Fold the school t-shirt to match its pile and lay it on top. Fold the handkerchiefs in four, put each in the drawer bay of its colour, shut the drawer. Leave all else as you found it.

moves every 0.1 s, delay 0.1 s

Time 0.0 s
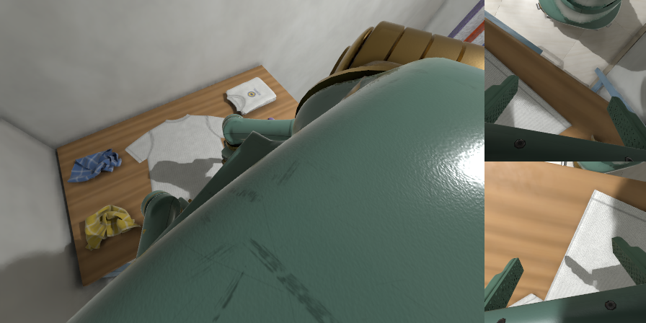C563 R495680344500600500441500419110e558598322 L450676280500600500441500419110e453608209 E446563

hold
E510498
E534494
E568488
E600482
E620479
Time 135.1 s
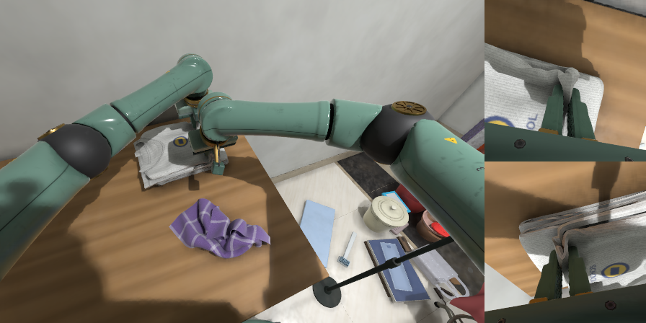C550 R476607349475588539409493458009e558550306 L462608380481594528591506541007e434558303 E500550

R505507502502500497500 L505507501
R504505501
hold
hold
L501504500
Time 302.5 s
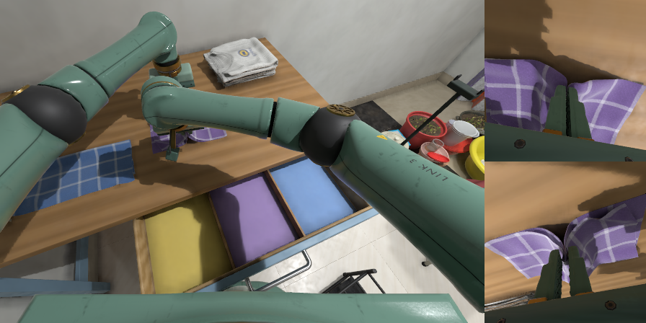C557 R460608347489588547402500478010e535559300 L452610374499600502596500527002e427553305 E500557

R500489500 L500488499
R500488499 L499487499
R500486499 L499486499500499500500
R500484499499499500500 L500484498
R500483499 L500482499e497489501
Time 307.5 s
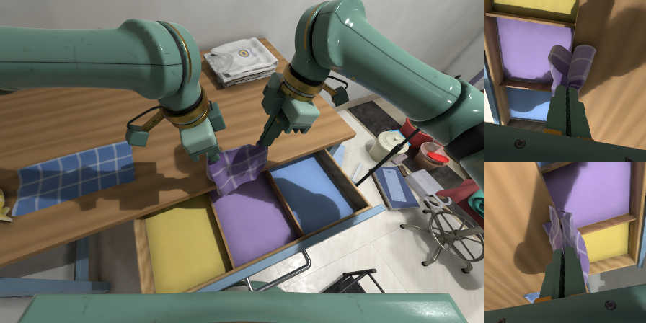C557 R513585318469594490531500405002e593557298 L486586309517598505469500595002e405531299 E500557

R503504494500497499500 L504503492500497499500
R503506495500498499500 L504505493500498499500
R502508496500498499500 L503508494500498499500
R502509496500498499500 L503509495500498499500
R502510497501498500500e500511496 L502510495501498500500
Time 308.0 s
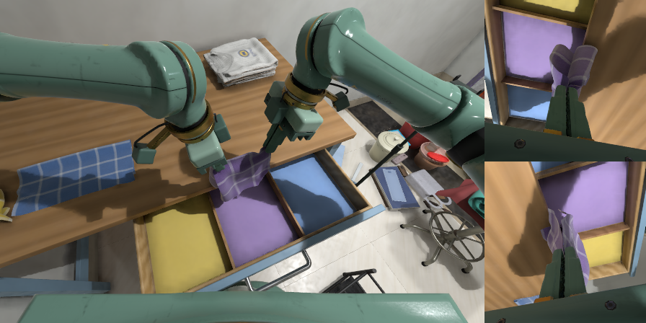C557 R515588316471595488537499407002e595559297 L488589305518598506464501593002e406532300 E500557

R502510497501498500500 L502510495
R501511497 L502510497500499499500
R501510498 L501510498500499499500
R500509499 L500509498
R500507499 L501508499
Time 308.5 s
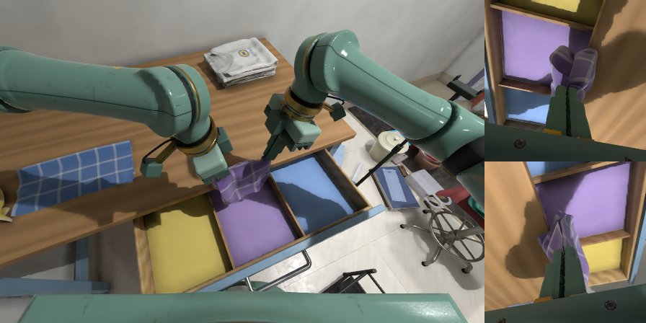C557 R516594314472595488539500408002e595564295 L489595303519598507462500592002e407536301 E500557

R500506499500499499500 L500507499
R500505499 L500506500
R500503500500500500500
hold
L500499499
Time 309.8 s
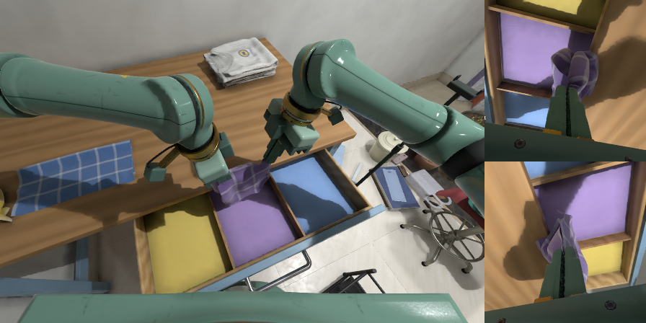C557 R516595314472595488539500408002e595565294 L489597303517598507462500593002e408538301 E500557

R503489494500500501500 L502489493497500509500
R503488494 L502489493496500509500
R503488494 L501489494496499509500
R502490495 L501489495497500508500
R502492496499500501500 L501490495497500506500
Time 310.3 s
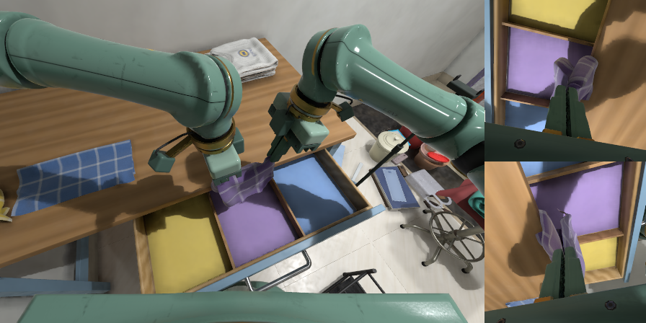C557 R517590311471595488539500408002e598561295 L490591300501600500461500592002e417528304 E500557

R502495497 L501494497498500504500
hold
hold
hold
hold
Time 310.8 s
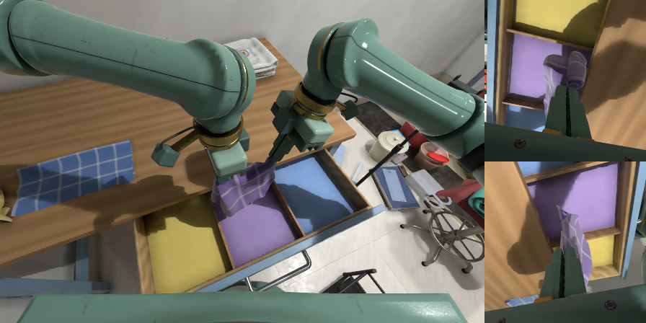C557 R518588311470595487539500408002e599560294 L491590299496600498462500592002e421524305 E500557

hold
hold
hold
hold
hold
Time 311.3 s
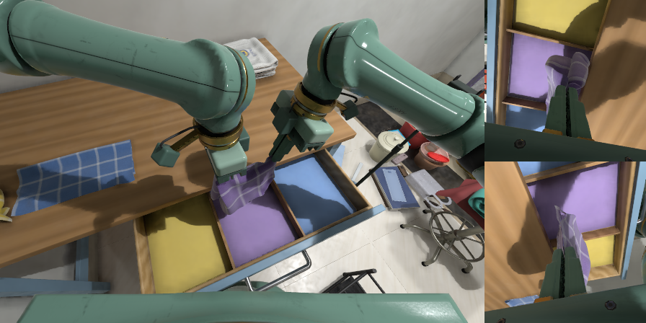C557 R518588311470595487539500408002e599560294 L491590299496600498462500592002e421524305 E500557

hold
hold
hold
hold
hold
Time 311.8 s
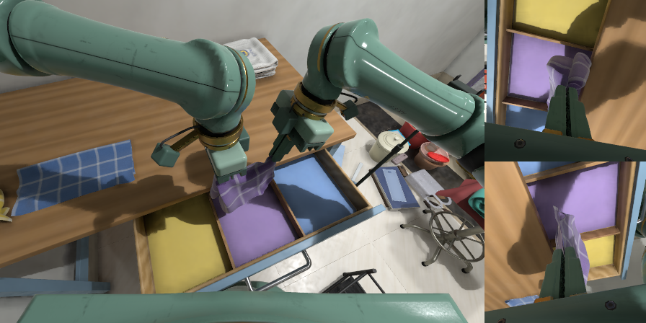C557 R518588311470595487539500408002e599560294 L491590299496600498462500592002e421524305 E500557

hold
hold
hold
R499504501 L499504501
R499509503 L499509502
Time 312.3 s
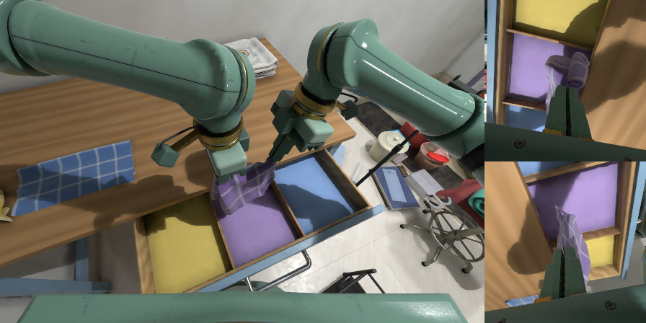C557 R518588311470595487539500408002e599560294 L490590299496600498462500592002e421524305 E500557

R499514504 L498514503
R499517505e495515496 L498516504
R498519505 L498519504
R498520503 L498521504
R499521502 L498521503
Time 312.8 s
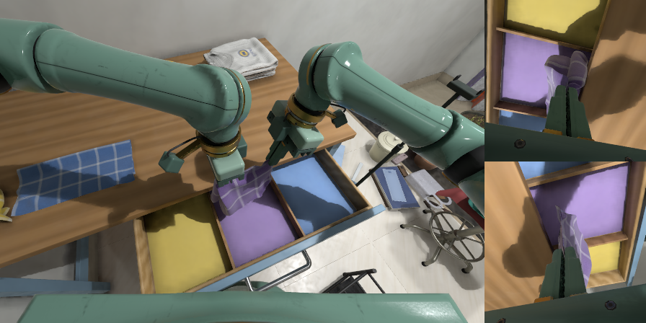C557 R517597313470595487539500408002e597566293 L490598301496600498462501592002e421529305 E500557

R499522502 L498521503
R499520502 L499520502
R499519501 L499520501
R500518499 L499518499
R501516497 L500516497
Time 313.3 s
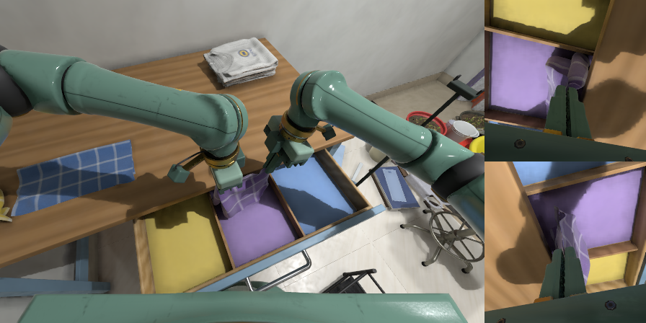C557 R516608314470595487539500408002e596573289 L489610302496600498462501592002e420538305 E500557

R503513492 L503514492501500499500e502516499
R506512487 L506513487e504514500
R507512484 L507512484
R507512483e508511486 L508512483500500499500
R507512484 L507513484
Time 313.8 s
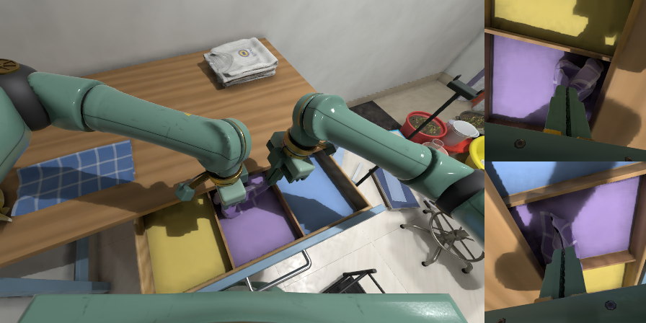C557 R519615309470595487539500408002e598578284 L491617297497600499462500592002e422545305 E500557

R506512484 L506513485501500499500
R506512484 L506512484
R507513484 L506512482500500499500
R506513484 L506512483
R506513484 L506513483500500499500
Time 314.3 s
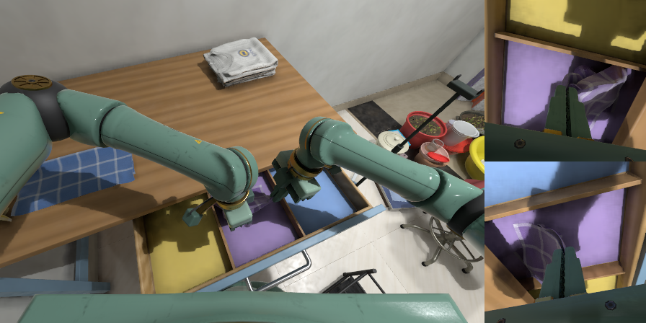C557 R522622300470595487539500408002e603583277 L495624289499600499462500592002e427550305 E500557

R506513485 L506513484
R507513486500500499500 L507513484501500499500
R507514486 L506513485
R506514486500500499500 L506513485500500499500
R505515486 L506513486
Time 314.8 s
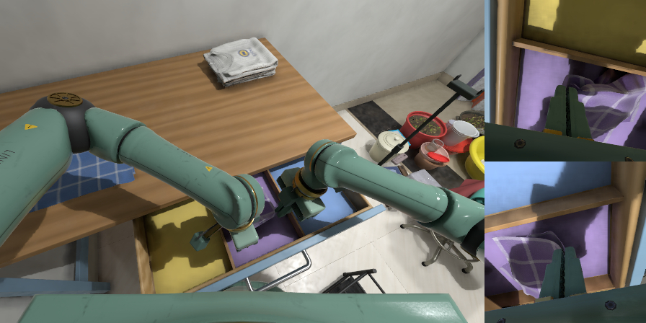C557 R525630293471595487539500408002e606586269 L498631280500600500462500592002e432557305 E500557

R505515486501500499500 L505514487500500499500
R505514487e503507484 L505514489
R505513489 L504514490501500499500
R504512490 L504513490
R503511491 L504511491500500499500
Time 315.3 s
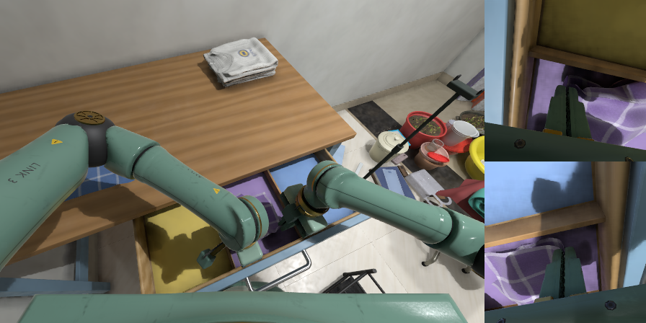C557 R528637286472595488539500408002e609589262 L501639274501600501462500592002e436564303 E500557

R502509493 L502508493500500499500
R502506495 L501506496
R501503497 L500504497
hold
hold
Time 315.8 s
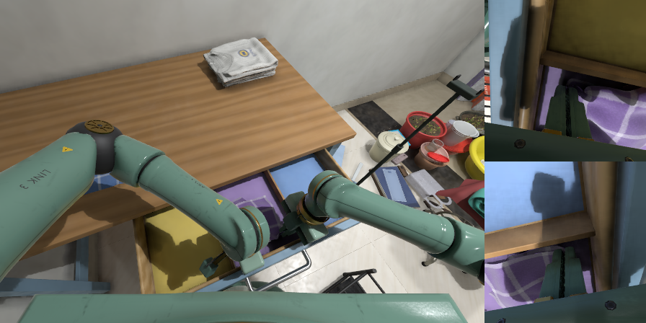C557 R529641283472595488539500408002e610590258 L502642272502600501462500592002e438567301 E500557

hold
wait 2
R500500500500500500516 L500501500500500500516
hold
L500500500
R500499500
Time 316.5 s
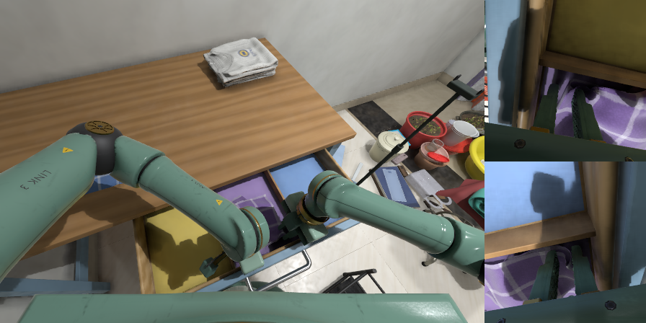C557 R529641283472595488539500408018e610590258 L502642272502600501462500592018e438568301 E500557

hold
hold
L500499500500500499500
R500499500499500500500 L500498500499500499500
R499497500 L500496500498500499500
R499496500498500499500 L500495500497500499500
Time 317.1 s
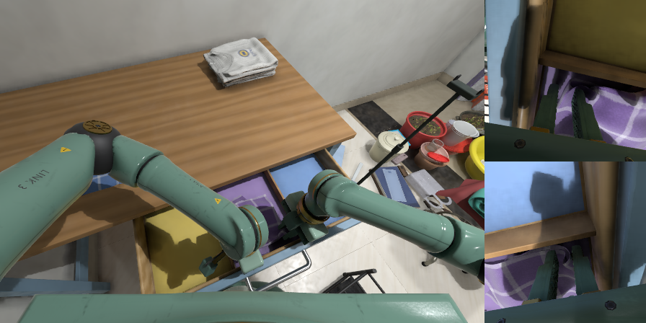C557 R529641284472595487539499408018e610590258 L502642272503600500462502592018e437568301 E500557

R500494499 L500493499497500499500
R500492499498500499500 L500491499497500499500
R500490499498500499500 L500488500496500498500
R500488501498499499500 L500487501496500498500
R499485503498500499500 L498485504497500499500e491493502
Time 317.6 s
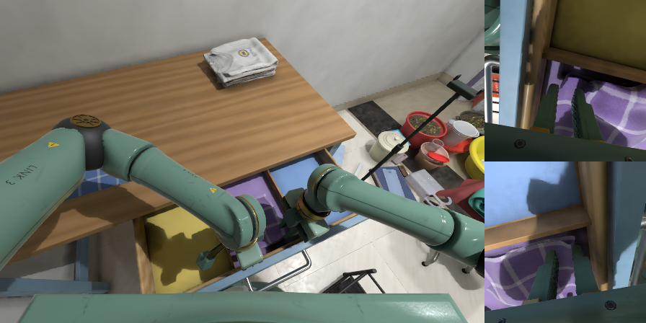C557 R529637284474595484539496408018e609589261 L502637272506600494462508592018e434565302 E500557

R499482505498500499500 L497482505497500499500
R498480506498500499500 L494480506497500499500
R498478507498500499500 L493479508497500499500
R498476511499500500500 L489478511499500500500
R497475515501500501500 L486476513502500501500
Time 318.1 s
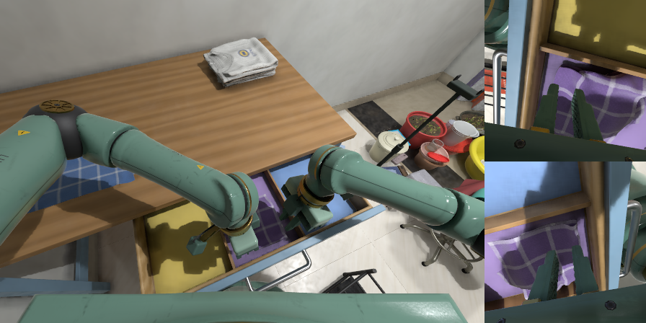C557 R528627287475595481539492408018e609584269 L499627276508599488462514591018e428559303 E500557

R496475519502500501500 L483474515503500501500
R496474522502500501500e494489518 L480473517503500502500
R495473525502500501500e492488519 L476473519503499502500
R494473526502500501500e491486520 L474474521503498501500
R494474527 L469474521504493499500
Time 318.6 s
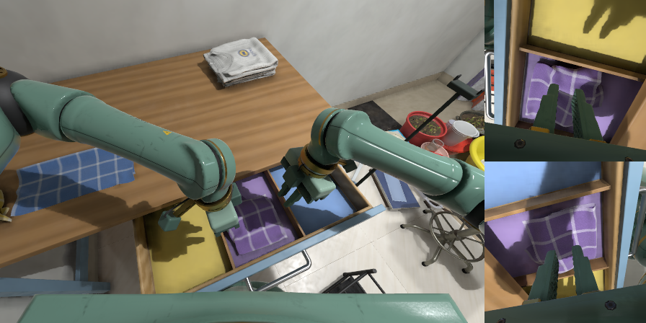C557 R526613298473595484539496408018e606578278 L489613285506600494461508592018e418546304 E500557

R493474527502500501500 L465474521505488498500
R493474527 L461475521506485497500
R494476526502500500500 L459476520506486497500
R495479525 L459478518505487498500
R495482522501500501500 L462481516504489498500
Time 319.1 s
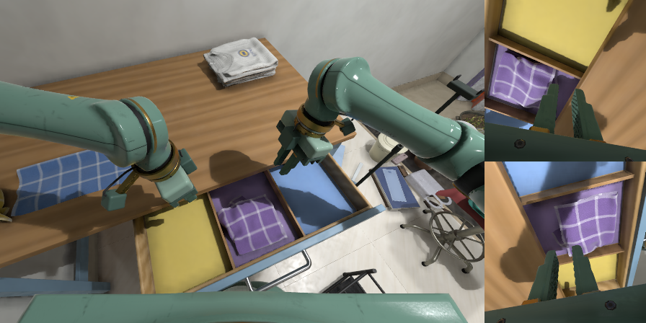C557 R523600313473595487539498408018e601569289 L469600296511599506442502582018e394535293 E500557

R496485519501500501500 L468485513503491499500
R497487515 L475489510502493499500
R499492508 L486493506
hold
hold
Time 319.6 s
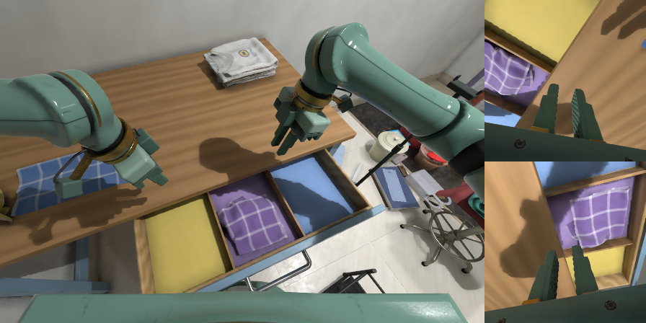C557 R521594320472595487539499408018e598563294 L456594301513599511433501574018e379532278 E500557

L500500500
R500500500500500500510 L499500500501499500510
R503500503501498500500 L497500501501496500500
R507501507501496499500 L495501502500494500500
R511501510502495498500 L492501503500490500500
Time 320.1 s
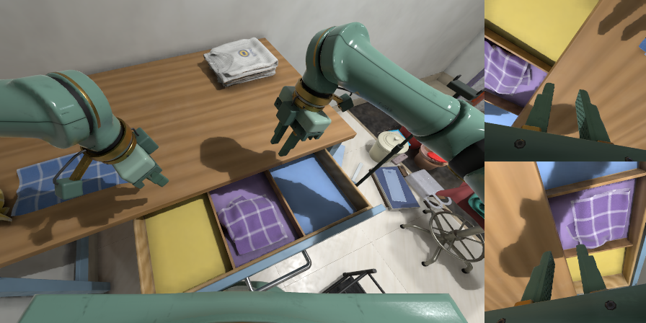C557 R522594321473595488541500409028e598563294 L455594302512598512430500571028e379532278 E500557

R514502513502493498500e500501500 L490502505500488500500
R517501514502491498500e500501499 L488502506500486500500
R519502516502491497500 L487503507500484500500
R519502517503491497500 L486503508500483500500
R519502518503490497500 L485503508500482500500
